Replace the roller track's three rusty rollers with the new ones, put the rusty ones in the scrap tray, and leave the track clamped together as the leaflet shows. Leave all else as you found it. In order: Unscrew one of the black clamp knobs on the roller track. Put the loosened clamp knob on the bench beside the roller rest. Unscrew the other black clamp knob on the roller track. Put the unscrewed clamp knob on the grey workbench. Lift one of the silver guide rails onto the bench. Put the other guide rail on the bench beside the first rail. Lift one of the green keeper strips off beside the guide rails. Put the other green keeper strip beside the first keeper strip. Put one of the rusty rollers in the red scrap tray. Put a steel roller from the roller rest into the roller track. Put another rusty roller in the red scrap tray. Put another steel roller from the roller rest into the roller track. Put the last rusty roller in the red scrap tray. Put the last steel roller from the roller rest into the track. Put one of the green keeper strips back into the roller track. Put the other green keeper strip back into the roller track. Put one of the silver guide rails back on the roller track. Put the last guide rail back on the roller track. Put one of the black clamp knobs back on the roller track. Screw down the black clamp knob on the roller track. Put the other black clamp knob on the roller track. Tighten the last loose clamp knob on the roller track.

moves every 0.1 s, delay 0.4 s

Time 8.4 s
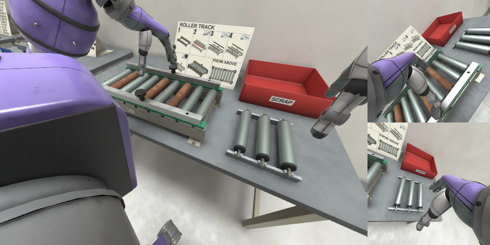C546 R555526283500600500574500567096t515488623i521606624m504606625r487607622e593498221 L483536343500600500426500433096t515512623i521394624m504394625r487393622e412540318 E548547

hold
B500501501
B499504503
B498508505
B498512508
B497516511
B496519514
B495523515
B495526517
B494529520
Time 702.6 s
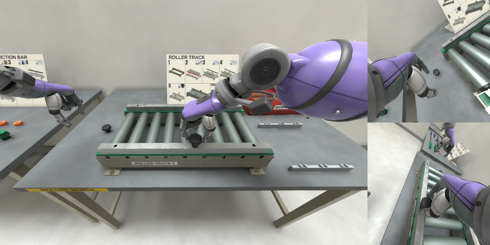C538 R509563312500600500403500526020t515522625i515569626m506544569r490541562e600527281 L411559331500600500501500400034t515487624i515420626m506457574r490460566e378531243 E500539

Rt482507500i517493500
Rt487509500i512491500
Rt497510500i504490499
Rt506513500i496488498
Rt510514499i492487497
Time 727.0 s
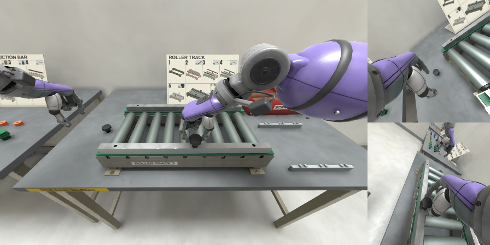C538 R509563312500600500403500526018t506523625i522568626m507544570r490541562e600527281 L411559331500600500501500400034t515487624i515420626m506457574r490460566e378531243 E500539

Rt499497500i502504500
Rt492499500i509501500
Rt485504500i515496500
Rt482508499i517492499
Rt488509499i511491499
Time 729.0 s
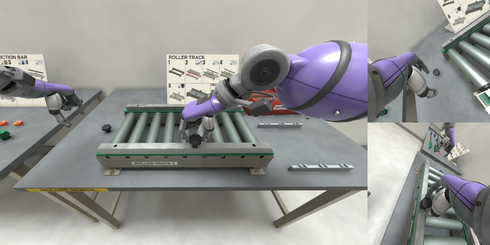C538 R509563312500600500403500526019t509523625i521569625m507544570r490541562e600527281 L411559331500600500501500400034t515487624i515420626m506457574r490460566e378531243 E500539

Rt494497500i506503500
Rt487502500i513499500
Rt482507500i517494500
Rt485509499i515492500
Rt494510499i506491499
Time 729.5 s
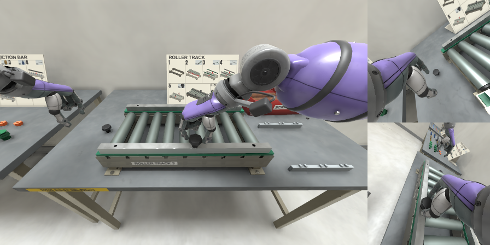C539 R506566310500600500404500527025t514518625i515573625m507544570r490541562e597530277 L408561330500600500500500400034t515487624i515420626m506457574r490460566e374534242 E500539

Rt504512500i498489499
Rt509514500i492486497
Rt511509501i493490498
Rt511508500
Rt512508499i494492497
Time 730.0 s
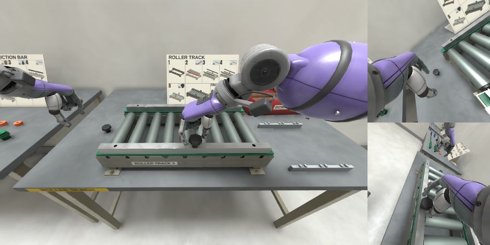C538 R509563312500600500403500526015t495525624i534567625m507544570r490541562e600527281 L411559331500600500501500400034t515487624i515420626m506457574r490460566e378531243 E500539

Rt513508499i493492497
Rt514508498i492492496
Rt514509498i491492497
Rt514511498i492491497
Rt513512497i492490497
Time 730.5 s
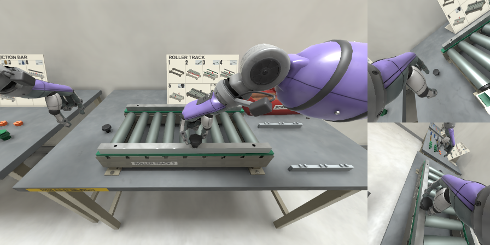C538 R509563312500600500403500526012t499527625i530564625m507544570r490541562e600527281 L411559331500600500501500400034t515487624i515420626m506457574r490460566e378531243 E500539

Rt512513497
Rt506500500i496501500
Rt503497500i498504500
Rt502496500i500505500
Rt498497500i503504500
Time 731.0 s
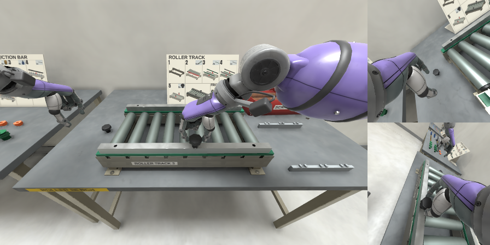C538 R509563312500600500403500526020t509522625i519569625m507544570r490541562e600527281 L411559331500600500501500400034t515487624i515420626m506457574r490460566e378531243 E500539

Rt490500500i510500500
Rt484505500i516495500
Rt483508499i516492500
Rt490509500i510492500
Rt500511500i501490499
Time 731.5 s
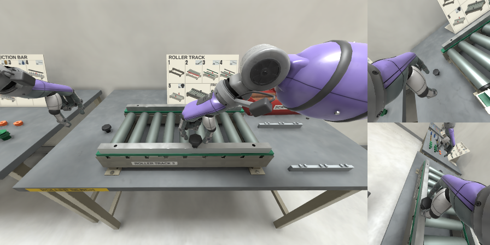C539 R506566310500600500404500527027t514518625i516574625m507544570r490541562e597530277 L408561330500600500500500400034t515487624i515420626m506457574r490460566e374534242 E500539

Rt507514500i494487497
Rt509514500i492487497
Rt511509500i494491498
Rt512508500i494492498
Rt513507499i493492497
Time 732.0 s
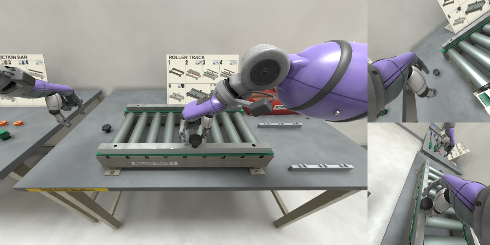C538 R509563312500600500403500526013t495527625i534565625m507544570r490541562e600527281 L411559331500600500501500400034t515487624i515420626m506457574r490460566e378531243 E500539

Rt513508499i492492497
Rt514509498i491492496
Rt514510498i491491497
Rt514511497i492491496
Rt513512497i494489497
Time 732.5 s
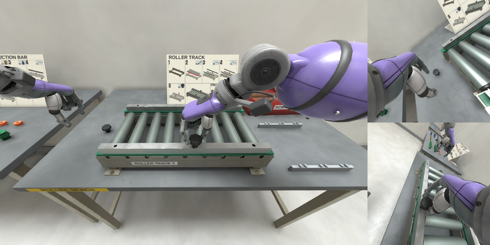C539 R506566310500600500404500527012t500527625i530564626m507544570r490541562e597530277 L408561330500600500500500400034t515487624i515420626m506457574r490460566e374534242 E500539

Ri496489497
Rt505498500i497503500
Rt503496500i498506500
Rt501496500i501505500
Rt494498500i507502500
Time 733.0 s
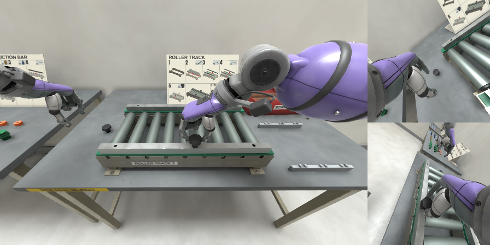C538 R509563312500600500403500525020t509522625i518569625m507544570r490541562e600527281 L411559331500600500501500400034t515487624i515420626m506457574r490460566e378531243 E500539

Rt486503500i514497500
Rt482507500i517493500
Rt487509500i513492500
Rt496510500i504491500
Rt505513500i496488498
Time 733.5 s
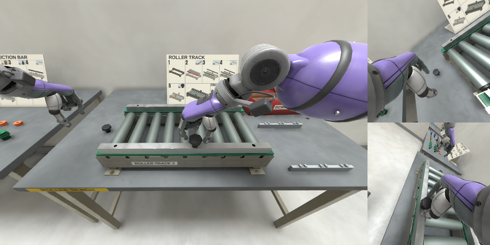C539 R506566310500600500404500527027t512517625i517574625m507544570r490541562e597530277 L408561330500600500500500400034t515487624i515420626m506457574r490460566e374534242 E500539

Rt509514499i492487497
Rt511509500
Rt511508500i494491498
Rt512508500i493492497
Rt513508499i492492497
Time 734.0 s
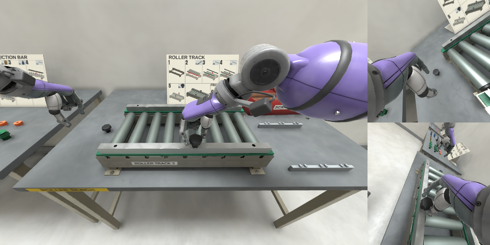C538 R509563312500600500403500526011t496528625i533563625m507544570r490541562e600527281 L411559331500600500501500400034t515487624i515420626m506457574r490460566e378531243 E500539

Rt515508498i492492496
Rt516509498i492492497
Rt516510498i492491497
Rt515511498i492490497
Rt515512498i494489497
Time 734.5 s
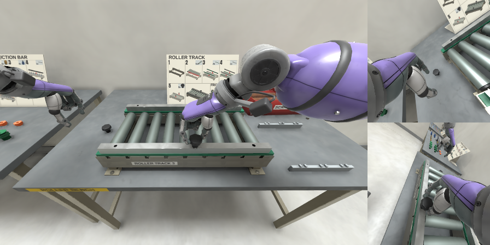C538 R509563312500600500403500525013t499527625i528565625m507544570r490541562e600527281 L411559331500600500501500400034t515487624i515420626m506457574r490460566e378531243 E500539

Rt509499500i495503500
Rt507496500i497505500
Rt505496500i499506500
Rt497497500i504503500
Rt489501500i512500500
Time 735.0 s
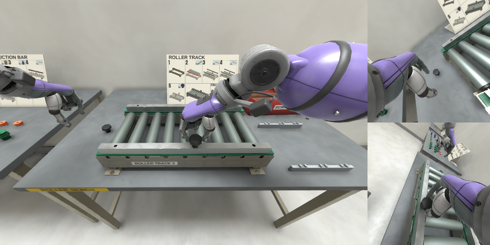C538 R509563312500600500403500525020t507522624i518569625m507544570r490541562e600527281 L411559331500600500501500400034t515487624i515420626m506457574r490460566e378531243 E500539

Rt483506500i517495500
Rt484509500i516492500
Rt492510500i508491500
Rt502512500i499489498
Rt509514500i493487497
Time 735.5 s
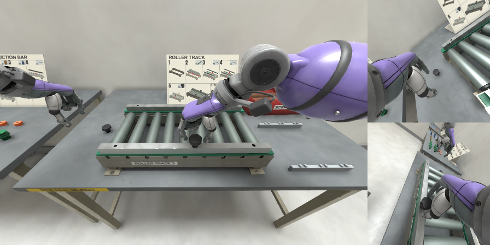C538 R509563312500600500403500526027t509517625i520574626m507544570r490541562e600527281 L411559331500600500501500400034t515487624i515420626m506457574r490460566e378531243 E500539

Rt512509500i493489497
Ri493491498
Rt511507500i493492498
Rt512507499i492492497
Rt515507499i492493497
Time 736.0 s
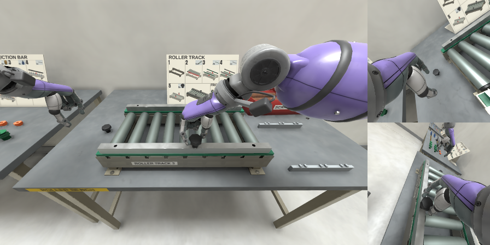C539 R506566310500600500404500527010t497529625i533563625m507544570r490541562e597530277 L408561330500600500500500400034t515487624i515420626m506457574r490460566e374534242 E500539

Rt516508499i491493497
R500500501t517509499i491492497
Rt518510498i492491497
Ri493490497
Rt512511498
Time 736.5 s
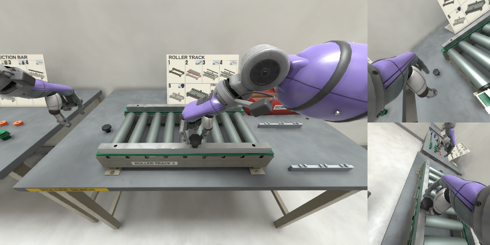C538 R509563312500600500403500525012t498527624i528565625m507544570r490541562e600527281 L411559331500600500501500400034t515487624i515420626m506457574r490460566e378531243 E500539

Rt511506499i498494498
Rt509497501i499503500
Rt510493501i500507500
hold
hold
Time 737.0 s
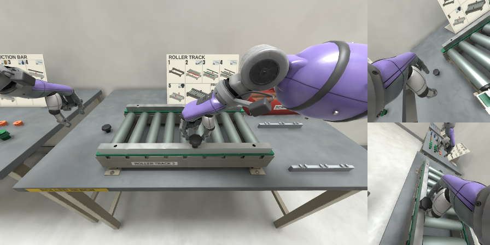C538 R509563313500600500403499525018t505524624i516568625m507544570r490541562e600527281 L411559331500600500501500400034t515487624i515420626m506457574r490460566e378531243 E500539

hold
hold
hold
Rt500501500m500500503r500499502
Rm500499504r500499504
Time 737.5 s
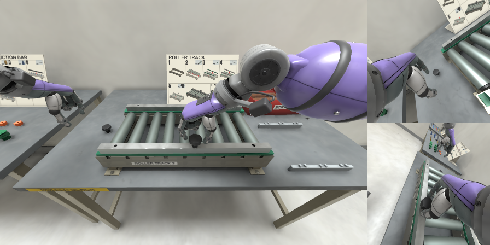C539 R506566310500600500404500527028t515517625i515575625m507544570r490541562e597530277 L408561330500600500500500400034t515487624i515420626m506457574r490460566e374534242 E500539

Ri499501501
Rt500498500i499503501
hold
R500501500i500501500
hold
R500501500
R500501500
hold
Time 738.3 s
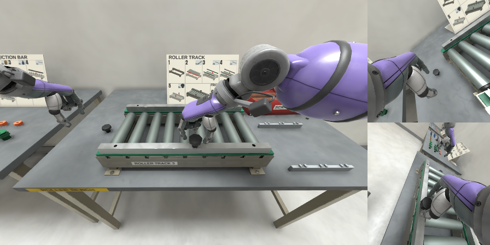C538 R509563312500600500403500526029t515516625i515578626m507543574r490540566e600527281 L411559331500600500501500400034t515487624i515420626m506457574r490460566e378531243 E500539

R500501500
hold
R500501500
hold
R500501500
hold
R500501500
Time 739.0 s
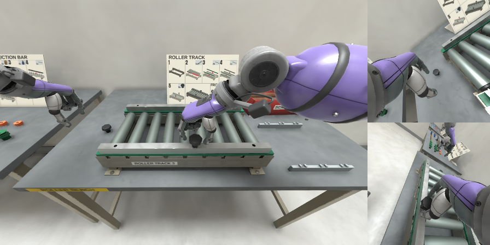C538 R509564312500600500403500526030t515516625i515578626m507543574r490540566e600528281 L411559331500600500501500400034t515487624i515420626m506457574r490460566e378531243 E500539

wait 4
R500499500
R500498500
R500497500
hold
R500498500
hold
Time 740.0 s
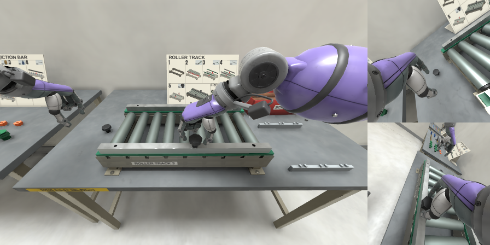C538 R509564312500600500403500526030t515516625i515578626m507543574r490540566e600528281 L411559331500600500501500400034t515487624i515420626m506457574r490460566e378531243 E500539

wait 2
Rt500506500i500494500
hold
Ri500493500
Rt500501500i500493500
Rt500499500i500493500
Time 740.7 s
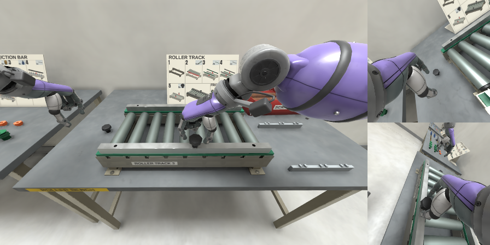C538 R509563312500600500403500526030t515516625i515578626m507543574r490540566e600527281 L411559331500600500501500400034t515487624i515420626m506457574r490460566e378531243 E500539

Rt501503499i501496499
Rt501508499i501492498m500500499r500500498
Rt501514497i502487496m500500497r500500497
Rt501514497i502486496
Rt501514497i502486496m500500497r500500497
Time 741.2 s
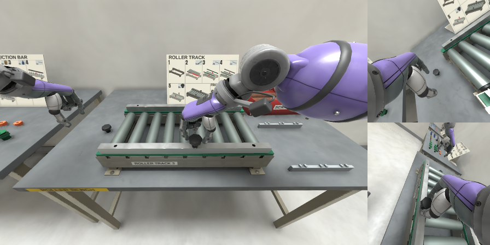C538 R508563312500600500403500526023t515519625i515570626m507543574r490540566e600527281 L411559331500600500501500400034t515487624i515420626m506457574r490460566e378531243 E500539

Rm500500497r500500497
Rm500500497
Rm500500497r500501497
hold
Rm500500497r500501497
hold
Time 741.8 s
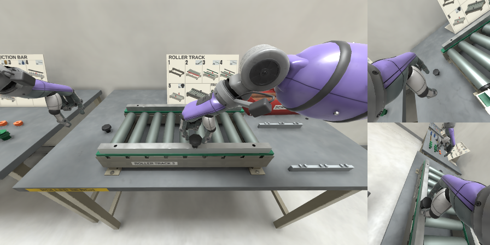C538 R509563312500600500403500526020t515521624i515569625m507543569r490540561e600527281 L411559331500600500501500400034t515487624i515420626m506457574r490460566e378531243 E500539

hold
Rm500501498r500501498
hold
hold
hold
hold
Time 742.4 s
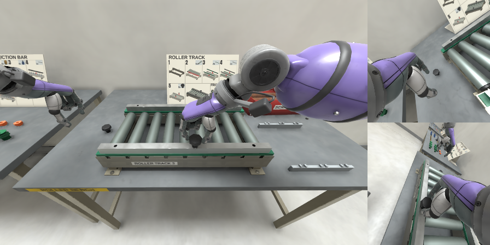C538 R509563312500600500403500526021t515521624i515569625m507544564r490542557e600527281 L411559331500600500501500400034t515487624i515420626m506457574r490460566e378531243 E500539

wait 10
R500500500500503500500
R500500500500509500500
R500500500500514500500
R500500500500516500500
R501500500500515500500
R501500500500516500500t507514498m500501499r500501500
R501500500500513500500
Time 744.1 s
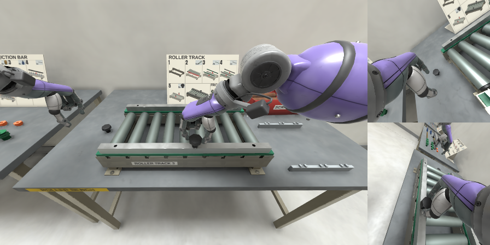C538 R509563312500600500406500534021t513521624i516569625m507544564r490542556e601527281 L411559331500600500501500400034t515487624i515420626m506457574r490460566e378531243 E500539

R501500500500509500500t511514498
R500500500500499500500
hold
hold
Rt511514498i500487497
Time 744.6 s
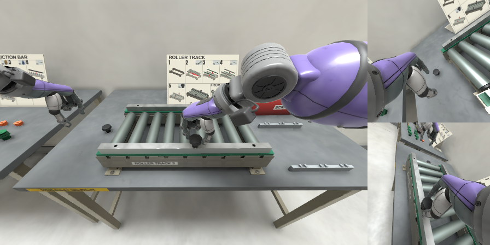C538 R509563312500600500418500557021t509521624i517569625m507545563r490543556e601525280 L411559331500600500501500400034t515487624i515420626m506457574r490460566e378531243 E500539

hold
R500500500500500500500t510512498i500489497
Rt503505499i500495499
Rt495500500i501500500
Rt495499500i501501500
Rt496498500i500502500
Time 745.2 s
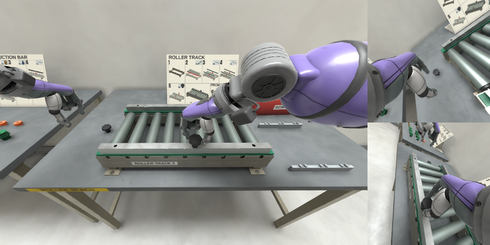C538 R508563312500600500416500554021t514521624i516569625m507545563r490543556e601525280 L411559331500600500501500400034t515487624i515420626m506457574r490460566e378531243 E500539

Rt498498499i500502500
Rt499496499i500504500
hold
Rt501499500i499504500m500499504r500498504
Rt503501501m500498507r500499505
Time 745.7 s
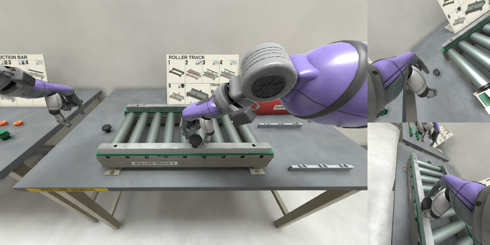C538 R508563312500600500416500555025t511519624i517571625m507545563r490543556e601525280 L411559331500600500501500400034t515487624i515420626m506457574r490460566e378531243 E500539

Rm500499508r500499505
Rt503501501m500500507r500499505
Rt502500500r500499505
Rm499500503r500499504
hold
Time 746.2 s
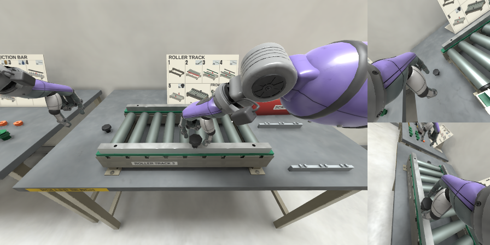C538 R508563312500600500416500555029t512516624i516576625m507544568r490542560e601525280 L411559331500600500501500400034t515487624i515420626m506457574r490460566e378531243 E500539

hold
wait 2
R500500500500499500500
hold
R501500501500499500500
hold
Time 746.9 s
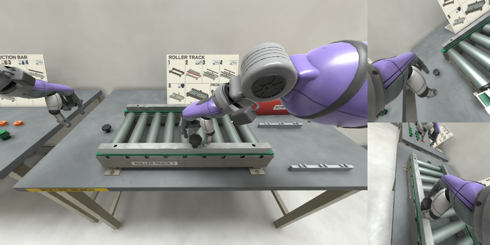C538 R508563312500600500416500555028t515516624i516576625m506544574r490541566e601525280 L411559331500600500501500400034t515487624i515420626m506457574r490460566e378531243 E500539

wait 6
Rt500505500i499496500
Ri499495500
Rt500505500
Rt500499500i500495500
Rt500499500i500494500
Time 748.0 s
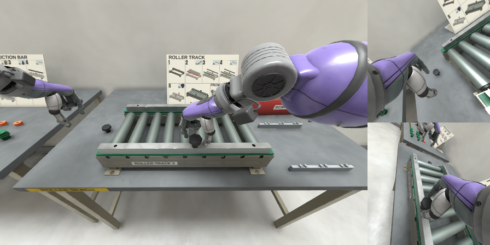C538 R509563312500600500415500553028t515517624i516576625m506544574r490541566e601526280 L411559331500600500501500400034t515487624i515420626m506457574r490460566e378531243 E500539

hold
Rt501505499i501496499
Rt501511499i501491498m500500498r500500498
Rt501515497i502487496m501500497r500500497
hold
Rt501514497i502486497m500500497r500500497
Rm500500497r500500497
Rm500500497
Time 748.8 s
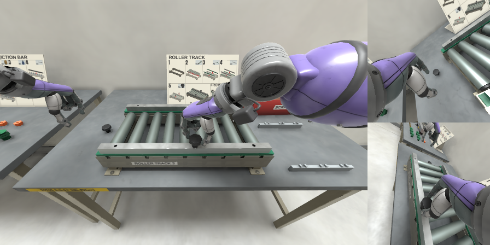C538 R509563312500600500415500553021t515520624i515570626m506544573r490541565e601526280 L411559331500600500501500400034t515487624i515420626m506457574r490460566e378531243 E500539

Rm500500497r500501497
hold
Rm500500497r500501497
hold
Rt501512498i501488497m500500497r500501498
Rt500508499i500492498m500501498
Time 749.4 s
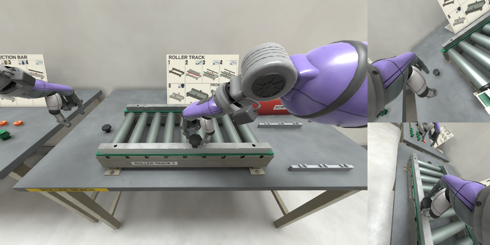C539 R506566310500600500416500554021t515521624i516570626m507544568r490541560e598528276 L408561330500600500500500400034t515487624i515420626m506457574r490460566e374534242 E500539

Rt500506499i500494499m500501499r500501500
Rm500501501r500500501
Ri501493499m500500502
Rt501507499
Rt501508499
Ri501492498
hold
Rm500500499
Rt500509499
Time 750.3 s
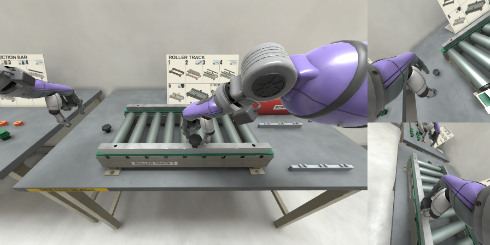C538 R509563312500600500415500553022t515521624i515570625m506544565r490542557e601526280 L411559331500600500501500400034t515487624i515420626m506457574r490460566e378531243 E500539

Ri501491499
R500500500500501500500i501491498r500500499
R500500500500506500500m500500499
R500500500500509500500t501510498i501490498
R500500500500510500500m500501499r500501499
R500500500500511500500t503511498i501490498
R500500500500511500500t504512498i501488497
R500500500500511500500t505514498i501487497
R500500500500511500500t506514498
R501500500500511500500t508514497
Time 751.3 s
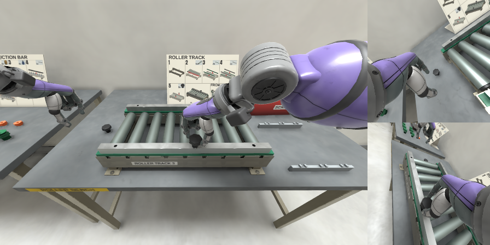C538 R509563312500600500422500563021t513521624i515570625m506545563r490543556e601525281 L411559331500600500501500400034t515487624i515420626m506457574r490460566e378531243 E500539

R501500500500510500500
R500500500500508500500
R500500500500499500500t510514498
hold
Rt511514498
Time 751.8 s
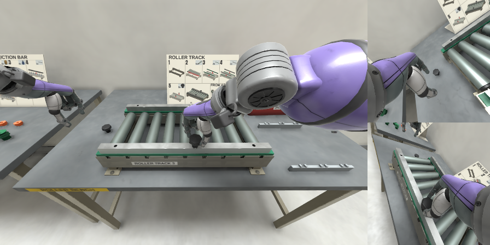C538 R509563312499600500436500577021t510521624i516569625m506545563r490543556e599524282 L411559331500600500501500400034t515487624i515420626m506457574r490460566e378531243 E500539

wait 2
Rt508511498i500490498
Rt503504500i500497500
Rt500499500i500501500
Rt499499500i500501500
Rt499498500i500502500
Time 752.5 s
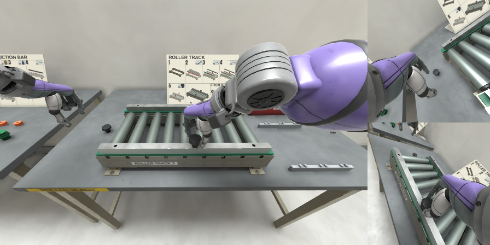C538 R508563312499600500437500578022t512521624i516570626m506545563r490543556e599524282 L411559331500600500501500400034t515487624i515420626m506457574r490460566e378531243 E500539

Rt499498500i500502500
Rt500495500i500505500m500499502r500499502
Rt502497500m500499505r500499505
Rt503499500m500498507r500499505
Rm500499507r500499505
Rm500500506r500499505
Rr500499504
Rr500499503
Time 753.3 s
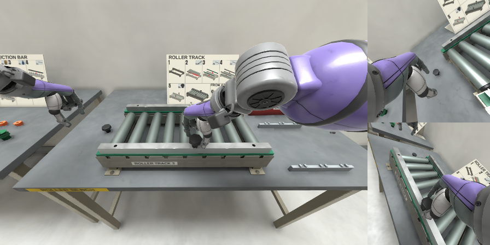C539 R505566310499600500439500579029t512516624i516576626m506544565r490543558e595526278 L408561330500600500500500400034t515487624i515420626m506457574r490460566e374534242 E500539

Rm500500501r500499502
hold
Rt501500500
hold
Ri499500500
